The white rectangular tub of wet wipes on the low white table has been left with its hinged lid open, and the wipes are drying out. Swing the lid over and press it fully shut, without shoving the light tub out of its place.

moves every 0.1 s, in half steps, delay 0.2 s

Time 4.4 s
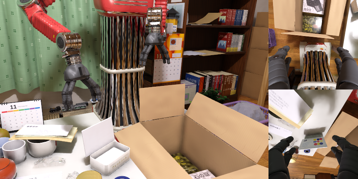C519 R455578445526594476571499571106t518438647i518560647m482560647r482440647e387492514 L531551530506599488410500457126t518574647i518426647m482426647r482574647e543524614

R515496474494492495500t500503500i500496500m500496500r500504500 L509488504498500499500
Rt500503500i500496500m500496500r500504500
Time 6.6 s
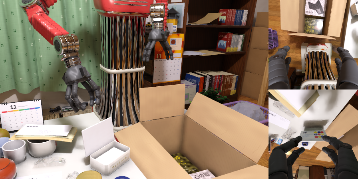C519 R459577440532591473565499576054t518463647i518533647m482533647r482467647e389492512 L533548532507599487410500457126t518574647i518426647m482426647r482574647e544524615

Rt500505500i500494500m500494500r500506500
Rt500506500i500494500m500494500r500506500
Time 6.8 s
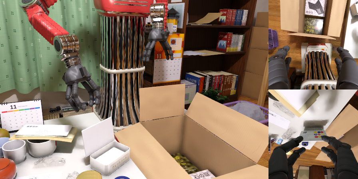C519 R459577440532591473565499576047t518466647i518530647m482530647r482470647e389492512 L533548532507599487410500457126t518574647i518426647m482426647r482574647e544524615

R499500502t500506500i500494500m500494500r500506500 L500500500
R499512502t500506500i500494500m500494500r500506500e496512498 L500512500e504516497
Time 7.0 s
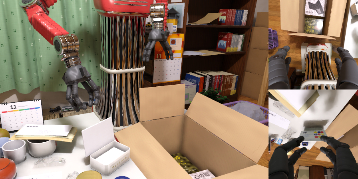C519 R459577440532591473565499576042t518469647i518527647m482527647r482473647e389492512 L533548532507599487410500457126t518574647i518426647m482426647r482574647e544524615

R498530504t500506500i500494500m500494500r500506500e495526493 L499528502e504534497
R498546504t500506500i500494500m500494500r500506500e496538491 L499544502502500501500e503546499
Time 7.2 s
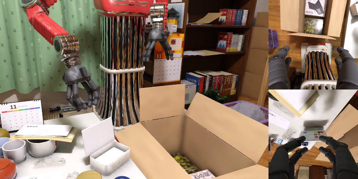C519 R459578440532591473565499576035t518473647i518524647m482524647r482476647e389493512 L533548532507599487410500457126t518574647i518426647m482426647r482574647e544524615

R499552502t500506500i500494500m500494500r500506500e500540491 L500550500e499544502
R499550502t500506500i500494500m500494500r500506500e502542492 L499550502e500544504
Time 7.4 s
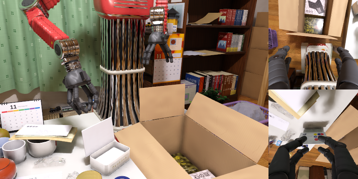C519 R458582441532591474565499576028t518476647i518520647m482520647r482480647e389495511 L533553532506599487410500457126t518574647i518426647m482426647r482574647e545527615

R500542500t500506500i500494500m500494500r500506500e499538493 L499542502e499542502
R500534500t500506500i500494500m500494500r500506500e495536493 L500534500e501542498
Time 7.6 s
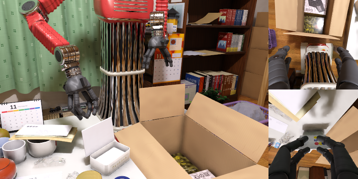C519 R458589441532591474565499576020t518480647i518517647m482517647r482483647e389499511 L533559532506599488410500457126t518574647i518426647m482426647r482574647e545532615

R500536500t500506500i500494500m500494500r500506500e496536491 L500536500e501544498
R501530498t500506500i500494500m500494500r500506500e492534489 L500532500e502544496
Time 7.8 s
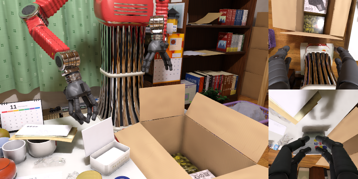C519 R458593441532591474565499576013t518484647i518513647m482513647r482487647e389504510 L533563532506599488410500457126t518574647i518426647m482426647r482574647e545536616

R501516498t500506500i500494500m500494500r500506500e489522490 L498518499498500499500e501538494
R501500498t500506499i500495499m500495499r500505499
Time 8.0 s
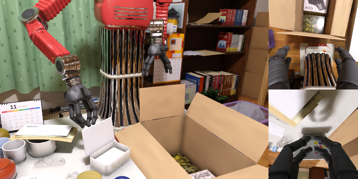C519 R458598440532591473565499576004t518489647i518509647m482509647r482491647e388509509 L533568532506599488410500457126t518574647i518426647m482426647r482574647e545543615

Ri500498499m500498499r500502499 L500496500
Rt500507497i500489495m500488495r500512495
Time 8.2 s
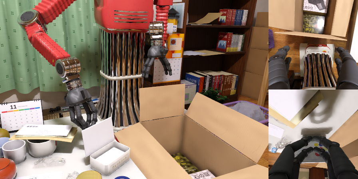C519 R459599440532591473565499576000t518491647i518507647m482507647r482493647e387510508 L533569532506599487410500457126t518574647i518426647m482426647r482574647e545545615

Rt500515492i500477487m500476487r500524487
Rt500523486i500466477m500465477r500535477
